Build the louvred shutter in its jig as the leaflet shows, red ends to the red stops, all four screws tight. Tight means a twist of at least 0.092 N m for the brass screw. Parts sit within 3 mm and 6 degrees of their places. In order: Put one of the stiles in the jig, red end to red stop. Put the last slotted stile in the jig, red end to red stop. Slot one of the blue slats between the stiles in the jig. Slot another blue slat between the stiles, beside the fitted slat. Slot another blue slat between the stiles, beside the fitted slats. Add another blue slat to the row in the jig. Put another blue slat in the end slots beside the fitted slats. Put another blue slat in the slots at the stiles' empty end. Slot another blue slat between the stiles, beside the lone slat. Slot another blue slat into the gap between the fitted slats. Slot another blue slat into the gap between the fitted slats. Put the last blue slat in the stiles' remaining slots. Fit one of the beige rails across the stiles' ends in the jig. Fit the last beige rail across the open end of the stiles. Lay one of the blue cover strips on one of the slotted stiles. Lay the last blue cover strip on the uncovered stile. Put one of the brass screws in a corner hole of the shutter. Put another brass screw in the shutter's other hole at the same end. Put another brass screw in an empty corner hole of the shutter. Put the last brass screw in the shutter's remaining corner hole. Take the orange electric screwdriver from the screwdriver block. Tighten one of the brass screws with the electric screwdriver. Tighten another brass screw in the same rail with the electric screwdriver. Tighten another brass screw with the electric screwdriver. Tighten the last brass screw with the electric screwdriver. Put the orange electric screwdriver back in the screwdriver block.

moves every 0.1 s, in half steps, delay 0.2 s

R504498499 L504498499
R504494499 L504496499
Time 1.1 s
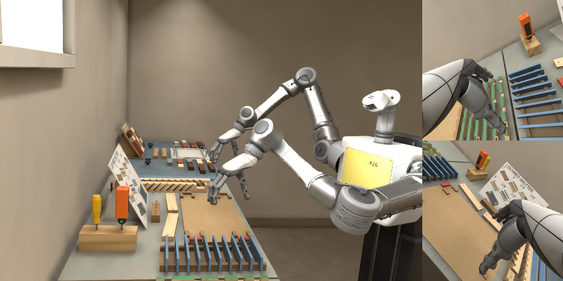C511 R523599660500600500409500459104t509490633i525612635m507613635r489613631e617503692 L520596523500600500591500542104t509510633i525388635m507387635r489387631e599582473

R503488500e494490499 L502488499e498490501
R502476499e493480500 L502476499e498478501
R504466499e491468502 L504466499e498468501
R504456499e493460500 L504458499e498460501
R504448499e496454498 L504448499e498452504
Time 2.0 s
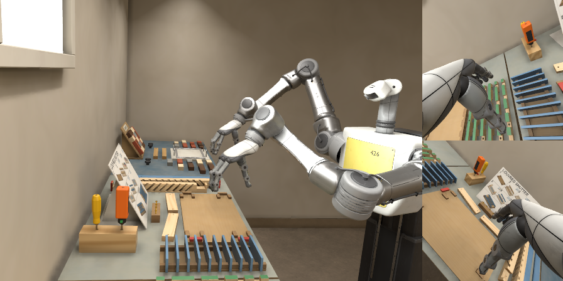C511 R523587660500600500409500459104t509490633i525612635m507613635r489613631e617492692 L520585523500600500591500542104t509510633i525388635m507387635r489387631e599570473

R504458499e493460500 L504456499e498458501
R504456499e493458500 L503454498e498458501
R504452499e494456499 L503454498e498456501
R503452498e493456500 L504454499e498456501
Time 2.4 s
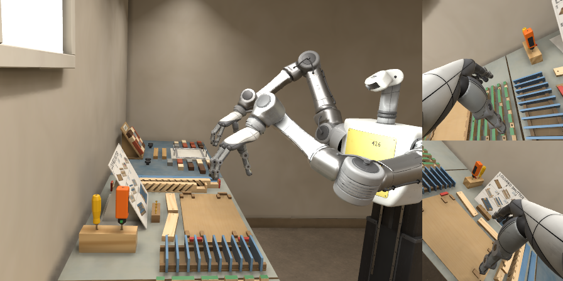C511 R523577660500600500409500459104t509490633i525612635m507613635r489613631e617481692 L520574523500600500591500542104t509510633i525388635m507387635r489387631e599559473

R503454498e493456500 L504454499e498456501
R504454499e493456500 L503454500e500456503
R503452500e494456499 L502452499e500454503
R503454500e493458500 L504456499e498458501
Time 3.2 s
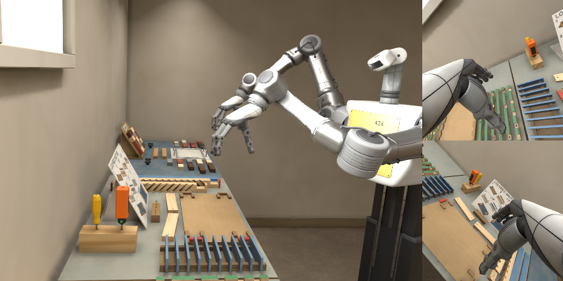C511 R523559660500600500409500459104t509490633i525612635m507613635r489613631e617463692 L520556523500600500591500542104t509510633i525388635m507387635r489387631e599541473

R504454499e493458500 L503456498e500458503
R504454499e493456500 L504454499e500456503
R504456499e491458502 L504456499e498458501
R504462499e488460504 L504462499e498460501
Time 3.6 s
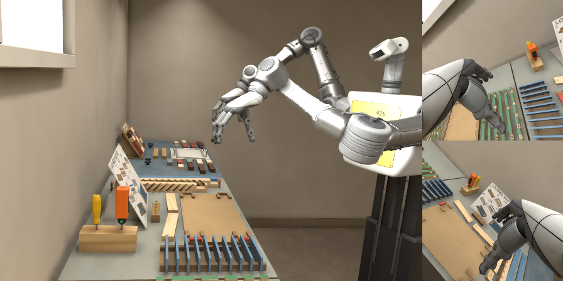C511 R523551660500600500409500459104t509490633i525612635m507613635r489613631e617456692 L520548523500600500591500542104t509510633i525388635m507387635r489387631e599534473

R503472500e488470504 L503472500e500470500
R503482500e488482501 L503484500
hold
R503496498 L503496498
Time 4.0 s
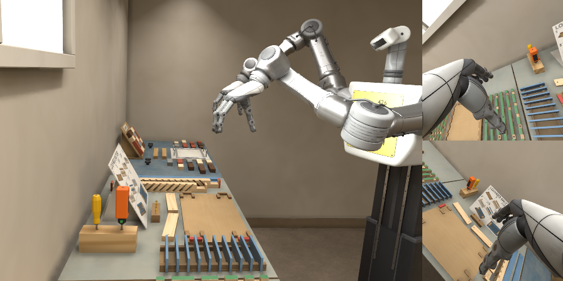C511 R523544660500600500409500459104t509490633i525612635m507613635r489613631e617448692 L520541523500600500591500542104t509510633i525388635m507387635r489387631e599526473

hold
hold
hold
B500498500
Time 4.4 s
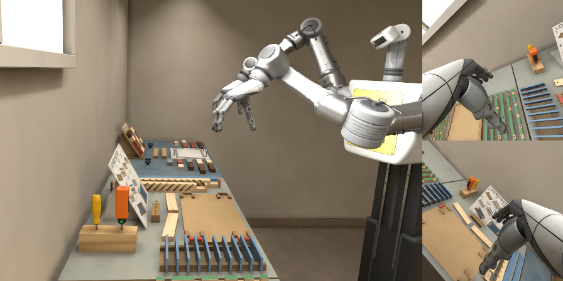C511 R523543660500600500409500459104t509490633i525612635m507613635r489613631e617447692 L520540523500600500591500542104t509510633i525388635m507387635r489387631e599525473

B501492498
B503483495
B505473492
B506464490
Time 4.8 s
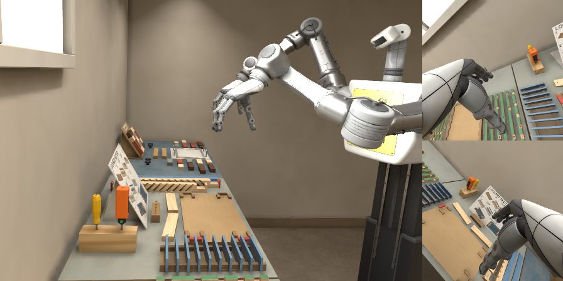C511 R523543661500600500409500459104t509490633i525612635m507613635r489613631e615447695 L519540524500600500591500542104t509510633i525388635m507387635r489387631e596525476

R497502510 B508456488
B509449486
B509444484
B509440483
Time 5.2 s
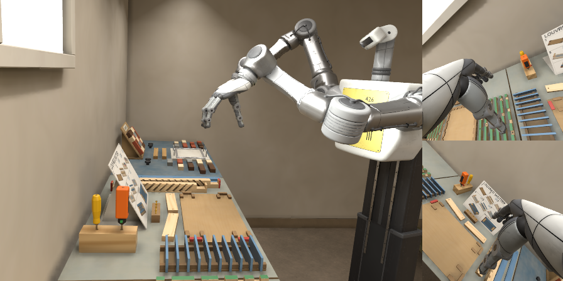C511 R517543676500600500408500461104t509490633i525612635m507613635r489613631e611447706 L510540539500600500592500539104t509510633i525388635m507387635r489387631e587525488

B510438482
B510438483
B510440483
B510443484
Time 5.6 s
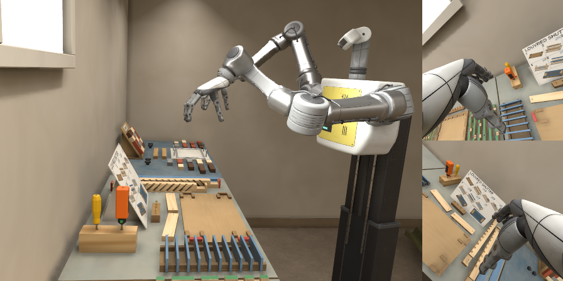C511 R507543708500600500406500466104t509490633i525612635m507613635r489613631e602447736 L492540572500600500594500534104t509510633i525388635m507387635r489387631e565525519

B509448485
B507454487
B506462489
B505471492
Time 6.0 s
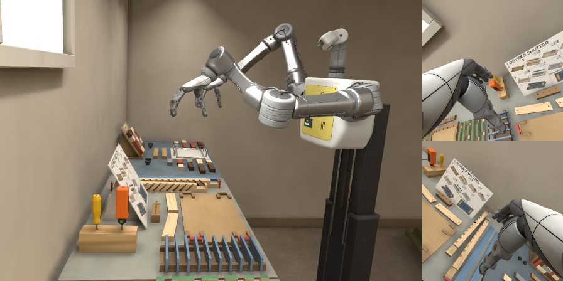C511 R499544735500600500404500470104t509490633i525612635m507613635r489613631e596447756 L479540599501600500595500530104t509510633i525388635m507387635r489387631e550525541

B504481495
B502491497
hold
hold
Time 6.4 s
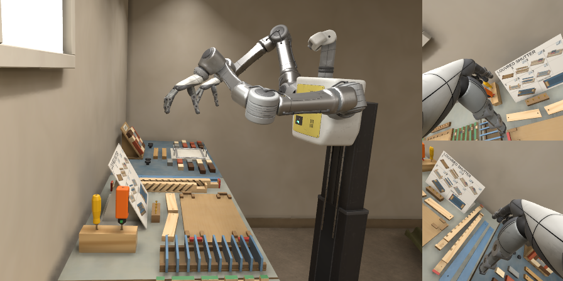C511 R496543748500600500404500472104t509490633i525612635m507613635r489613631e594446765 L473540612500600500596500528104t509510633i525388635m507387635r489387631e544525551

hold
hold
hold
hold
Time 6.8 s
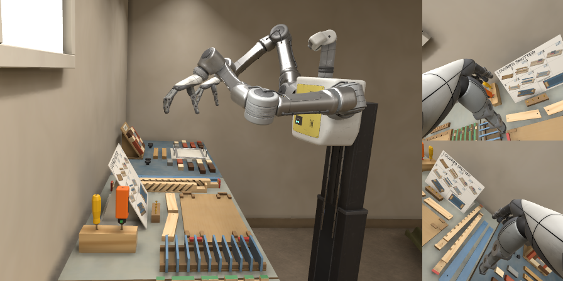C511 R497543746500600500404500472104t509490633i525612635m507613635r489613631e594447765 L473540611500600500596500528104t509510633i525388635m507387635r489387631e544525551

hold
hold
hold
hold
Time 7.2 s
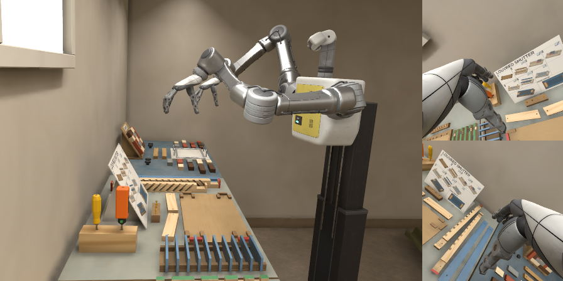C511 R496543748500600500404500473104t509490633i525612635m507613635r489613631e594447765 L473540613500600500596500528104t509510633i525388635m507387635r489387631e544525551

hold
R498498501501498502500
R491496502501496504500
R481492502502496509500
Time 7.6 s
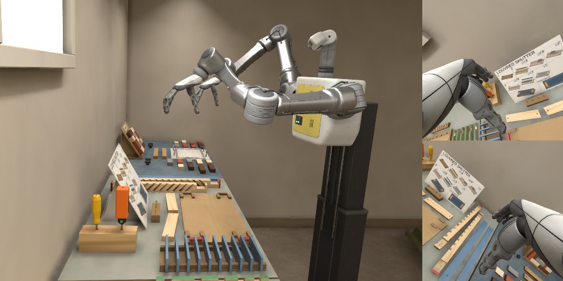C511 R496543747500600500404500472104t509490633i525612635m507613635r489613631e593447765 L473540612500600500596500528104t509510633i525388635m507387635r489387631e544525551

R471488505504494515500e485514514
R461486508506490518500e481518517
R451486512509490521500e478526524
R443486518510490523500e476534531
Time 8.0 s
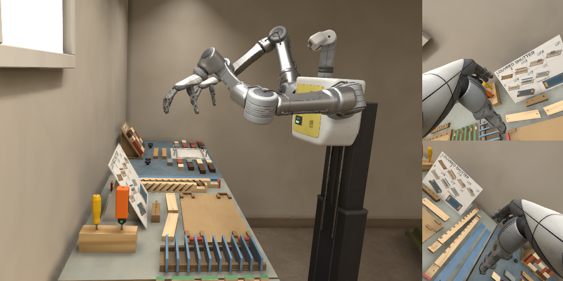C511 R491542749493600502405494469104t509490633i525612635m507613635r489613631e592449768 L473540612500600500596500528104t509510633i525388635m507387635r489387631e544525551

R438486525514490525500e476538534
R436486532515490526500e474542538
R435488537520492525500
R436494544524494524500
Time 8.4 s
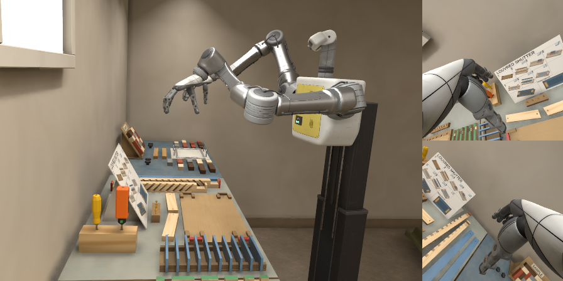C511 R477539753477597508410482460104t509490633i525612635m507613635r489613631e588456774 L473540612500600500596500528104t509510633i525388635m507387635r489387631e544525551

R437500549526496520500e466562541
R442510555528498516500e465568540
R450524559530498510500e464570538
R457534559531498504500e462574537
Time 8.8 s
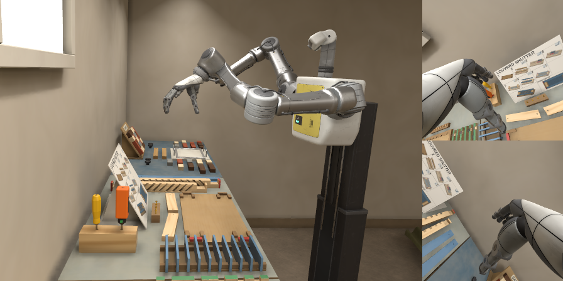C511 R463538763463590521415476453104t509490633i525612635m506613635r489613631e582467782 L473540612500600500596500528104t509510633i525388635m507387635r489387631e544525551

R468546553532496496500e460578533
R477558546530494487500e459580529
R487568535527488482500e460582526
R496580524524484476500
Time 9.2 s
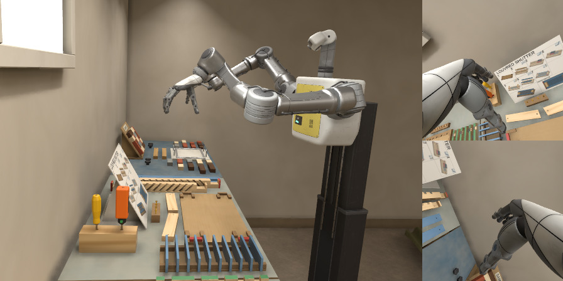C511 R454547776462584539416487447104t509490633i525612635m507613635r489613631e575480788 L473540612500600500596500528104t509510633i525388635m507387635r489387631e544525551

R500584507519478473500
R505588496514478466500
R504586476505474461500e444608506
R509588450497468454500e434618496
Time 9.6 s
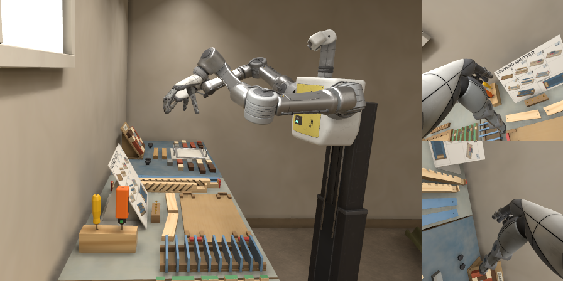C511 R453563781472584547423509436104t509490633i525612635m507613635r489613631e567495791 L473540612500600500596500528104t509510633i525388635m507387635r489387631e544525551

R517582427489460453500e433618486
R522566404483452458500e430604475
R527550394476446463500e432592467
R529534390473442468500e435580462
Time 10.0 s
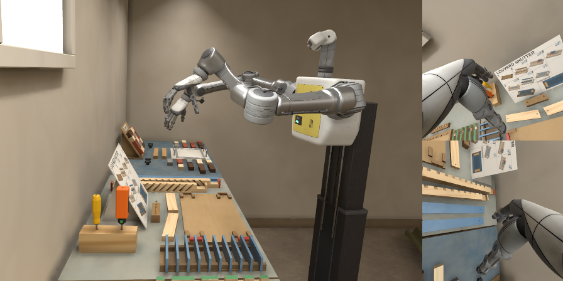C511 R454580772486590541443526422104t509490633i525612635m506613635r489613631e558512790 L473540612500600500596500528104t509510633i525388635m507387635r489387631e544525551

R528520392470442475500e441568460
R527512401470446480500e448562459
R524504416472454486500
R520498434477464490500
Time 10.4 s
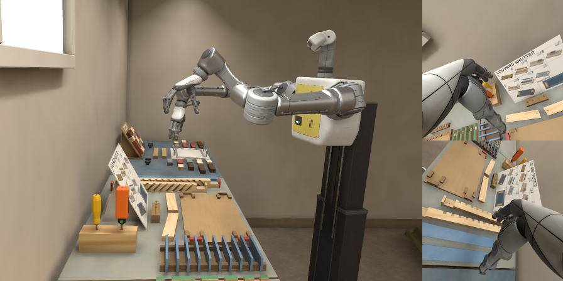C511 R460589747496598517490517402104t509490633i525612635m506613635r489613631e545530783 L473540612500600500596500528104t509510633i525388635m507387635r489387631e544525551

R516496452482472493500
R511494469488482497500
R508496484
R505496494499498498500
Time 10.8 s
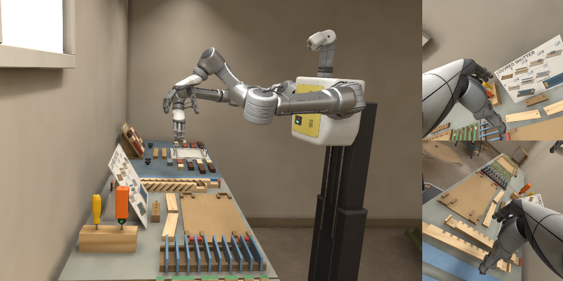C511 R464590734500600501515501401104t509490633i525612635m506613635r489613631e541535779 L473540612500600500596500528104t509510633i525388635m507387635r489387631e544525551

hold
R502498499500500500500
hold
R504502499t501504501i500496501m500496500r500496500 L508498494
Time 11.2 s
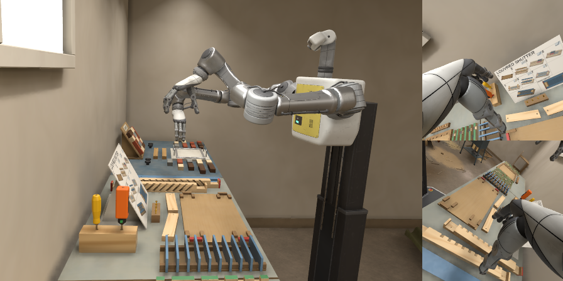C511 R464589733500600500517500402104t509490633i525612635m506613635r489613631e540535778 L473540612500600500596500528104t509510633i525388635m507387635r489387631e544525551

R504510499t501507501i500493501m500493500r500493500 L515496486e506490485
R503526500t501509500i500491500m500490500r500490500 L525492473500502500500e516472462
R502544499t502509500i500491499m500490500r500490500 L536488462500504500500e527458444
R500562497t502510500i500491500m500490500r500490500 L554484446500506500500e537462431
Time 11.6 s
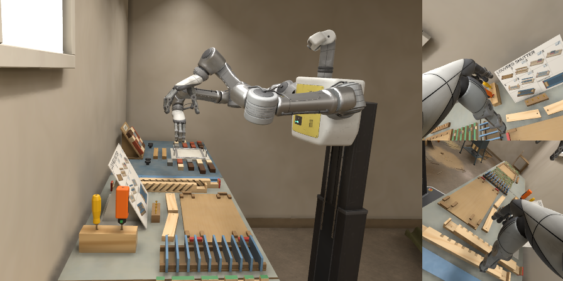C511 R464591733500600499517499401094t510496634i525606636m506607635r489607631e540537778 L474540611500600500596500528104t509510633i525388635m507387635r489387631e545523547

R498578497t502510500i500490500m500490500r500490500 L569480432500506500500e554458413
R496590498t502510500i500490500m500489500r500490500 L579482422502506499500e568462407
R496594498t502510500i500490500m500489500r500489500 L581484418502506499500e572476414
R496592498t500501500i500499500m500499500r500494500 L581488418502506499500
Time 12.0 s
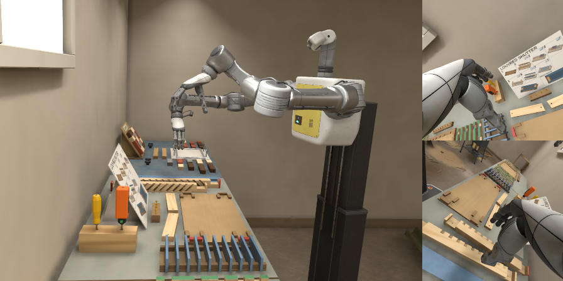C511 R463603733501600499517499401072t511507634i525595636m506595635r489595631e539542776 L483538601500600499597501525104t509510633i525388635m507387635r489387631e552517535

R493588498t501512499i500493499m500497499r500495500 L581488418500508497500
R493578498t500499500i500498500m500498500r500499500 L576488416500508497500
R496570498t500502500i500496500m500495500r500498500 L576488411500506497500
R500554497t500506500i500497500m500499500 L576488411499506498500
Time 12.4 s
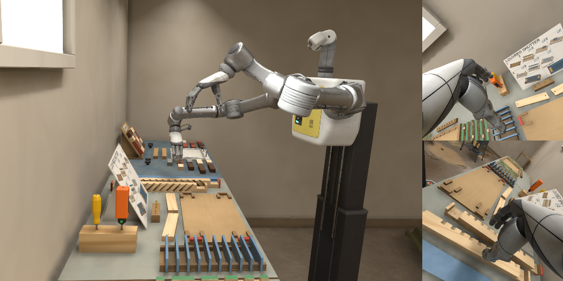C511 R461624733501600499517499401051t513519634i525584635m506587635r489585631e536555768 L501535583500600500598500519104t509510633i525388635m507387635r489387631e574514513

R502540499t502522496i499489498m500496499 L580486411499508498500
R502526499t499500500i500499500m500499500 L583484411500508500500
R502516499i500504501 L581484412502506499500e627486455
R500506497 L578484415502506499500e630482465
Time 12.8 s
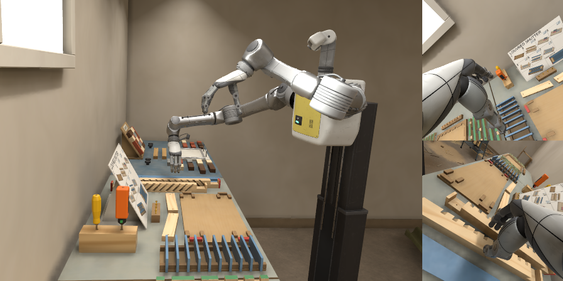C511 R460635733501600499517499402038t515527633i524579635m506583635r489584631e535559764 L514533568500600500599500515104t509510633i525388635m507387635r489387631e590512504

L576484419500506497500
L569486429499506498500
L560488444499506498500
L545492460
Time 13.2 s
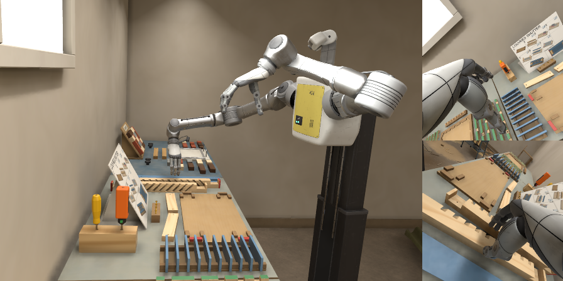C511 R460637732500600500517500401047t513519634i524583636m506583635r489583631e534560762 L531530549500600500599500510104t509510633i525388635m506387635r489387631e625505495

L529494472500502500500
L516496485
hold
hold
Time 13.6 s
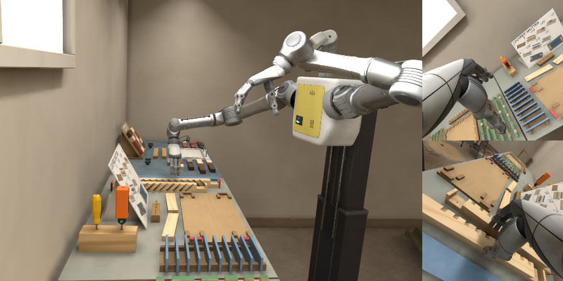C511 R460637732500600500517500401047t513519634i524583636m506583635r489583631e534560762 L539529542500600500600500507104t509510633i525388635m506387635r489387631e638499496

hold
hold
R506496501
L506498498
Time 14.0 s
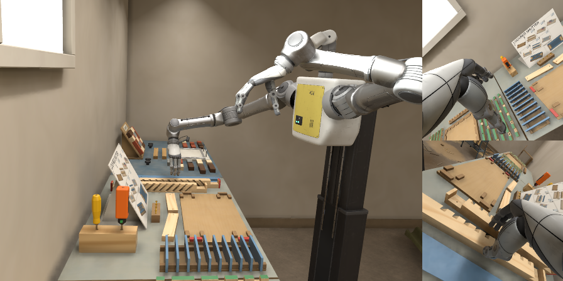C511 R460637732500600500517500401047t513519634i524583636m506583635r489583631e534560762 L539529541500600500600500507104t509510633i525388635m506387635r489387631e639498497

R506496501 L506498498
hold
hold
hold
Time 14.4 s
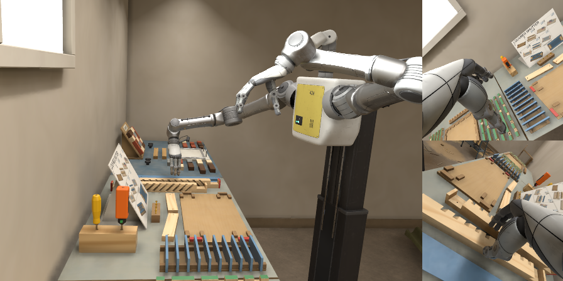C511 R461637732500600500517500401047t513519634i524583636m506583635r489583631e535560763 L540529541500600500600500507104t509510633i525388635m506387635r489387631e640498497

R502502499
R500506497
R499514496
R501520494498502501500
R502526496 L504500499
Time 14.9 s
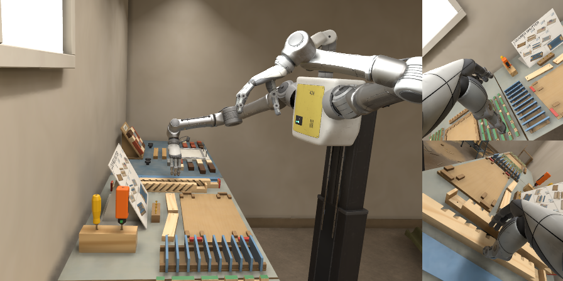C511 R460638732500600500517500401047t513519634i524583636m506583635r489583631e534560762 L540529541500600500600500507104t509510633i525388635m506387635r489387631e640498497

R502526499
R502524499
R502524499
R502524499
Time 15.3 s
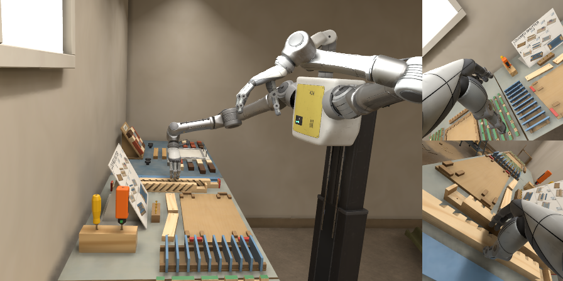C511 R460644731500600499516499401047t513519634i524583636m506583635r489583631e533564758 L540529541500600500600500507104t509510633i525388635m506387635r489387631e640497497

R502524499 L503498500
R502516499
R502510499
hold
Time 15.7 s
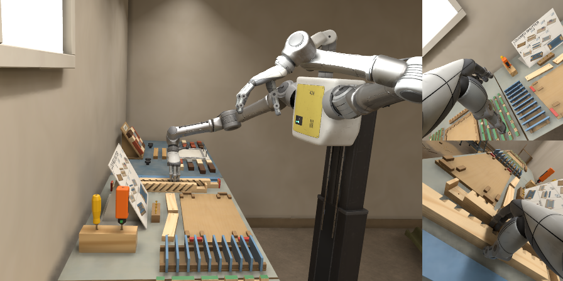C511 R460648731500600499516499401047t513519634i524583636m506582635r489583631e532565756 L540529541500600500600500507104t509510633i525388635m506387635r489387631e640498497

Rm500502501
R503498500
hold
Rt500502500i500498500m500499500r500498500
Rt501505500i500494500m500495500r500495500
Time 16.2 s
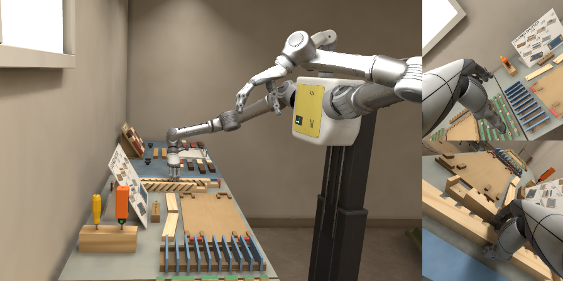C511 R460650731500600499516499401047t513519634i524583636m506582635r489583631e532566755 L540529541500600500600500507104t509510633i525388635m506387635r489387631e640498497

R503496500t501505500m500495500r500495500
Rt501505500i500494500m500495500r500495500
Rt501504500i500494500m500499500r500495500
Rt500500499i500498500r500494500
Rt501515496i500491497m500494498r500498499
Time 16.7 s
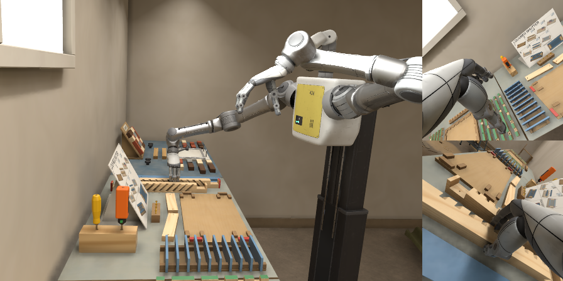C511 R460650731500600499516499401038t514524634i524577636m506578636r489578631e532566755 L540529541500600500600500507104t509510633i525388635m506387635r489387631e640498497

Rt503532490i499483494m500490496r500495499
R503496500t505542484i498478493m500488496r500494498
R503490500t504541484
R504482499t504541484m499487496
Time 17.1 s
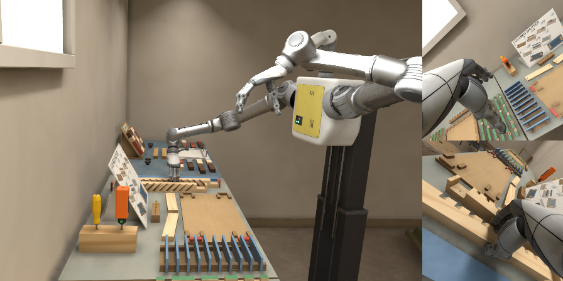C511 R460650731500600499516499401033t514525634i525573635m507576635r489575631e532566755 L540529541500600500600500507104t509510633i525388635m506387635r489387631e640498497

R503466498t504540484i498478493e499482516
R504452495t504540484
R506436488500504500500t504540484
R513432477500510500500t504541484
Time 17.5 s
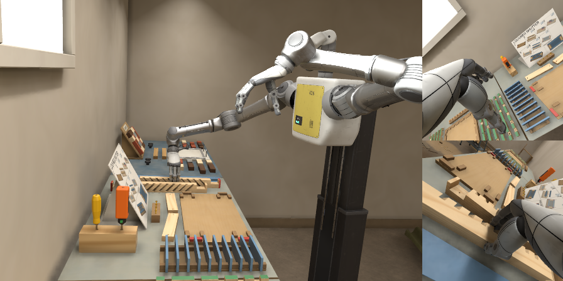C511 R460646731500600499516499401033t515526634i525573635m506576635r489575631e533563759 L540529541500600500600500507104t509510633i525388635m506387635r489387631e640497497

R522434463500516500500t504541484
R531442451500522500500t504541484
R538448435500530500500t504541484
R545452425498536501500t504541484
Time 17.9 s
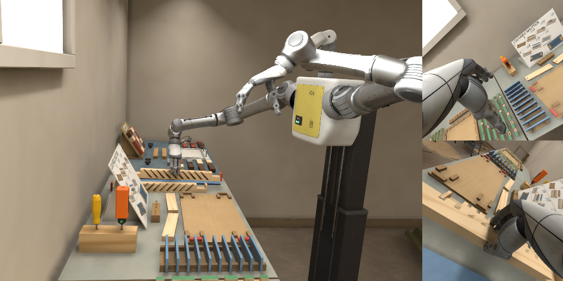C511 R463634726500600500508500400033t514526634i525573635m506576635r489575631e540558769 L540529541500600500600500507104t509510633i525388635m506387635r489387631e640497497

R549456417497538500500t504541484e535480539
R549460417497536500500t504541484
R550470414497536500500t504541483
R549482409498536501500t504541483
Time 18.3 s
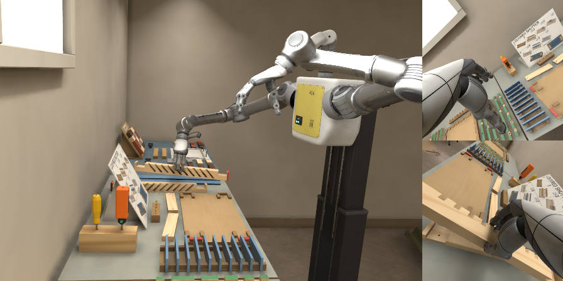C511 R471625711500600501483501401033t514526634i525573635m506576635r489575631e547554777 L540529541500600500600500507104t509510633i525388635m506387635r489387631e640498497

R547496403498534501500t504541483
R545504397498534501500t504541484
R545514395498534501500t504541484
R545518395498532501500t504541483e515606438
